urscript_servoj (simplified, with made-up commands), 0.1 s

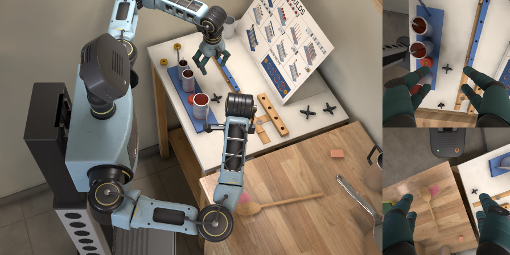R joints 85 17 -65 100 89 -114 -8, 411 -17 252, 0 0 -100, 0 100 0, 112, tips 19 -66 131, 19 66 131, -19 66 131, -19 -66 131. L joints 72 92 -68 125 -87 93 62, 362 372 165, 0 0 -100, 87 49 0, 58, tips 19 37 131, 19 -37 131, -19 -37 131, -19 37 131. Torso joints 755. Base. Camera 271 -752 1550, 1 53 -85, 100 -1 0
right: servoj([1.4828, 0.2916, -1.1412, 1.7395, 1.5502, -1.9835, -0.1468])
right: rq_move(0)
right: set_thumb([0.019, -0.066, 0.131])
right: set_index([0.019, 0.066, 0.131])
right: set_middle([-0.019, 0.066, 0.131])
right: set_ring([-0.019, -0.066, 0.131])
left: servoj([1.2616, 1.6023, -1.1872, 2.1734, -1.5237, 1.6290, 1.0894])
left: rq_move(124)
left: set_thumb([0.019, 0.037, 0.131])
left: set_index([0.019, -0.037, 0.131])
left: set_middle([-0.019, -0.037, 0.131])
left: set_ring([-0.019, 0.037, 0.131])
set_torso([0.755])
set_base([0.000, 0.000, 0.0000])

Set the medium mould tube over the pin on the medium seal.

right: servoj([1.4827, 0.2923, -1.1413, 1.7390, 1.5502, -1.9839, -0.1478])
left: servoj([1.2156, 1.6192, -1.2010, 1.8927, -1.5789, 1.5875, 0.9139])
left: rq_move(123)
left: set_middle([-0.019, -0.038, 0.131])
left: set_ring([-0.019, 0.038, 0.131])
set_base([0.000, 0.000, -0.0004])
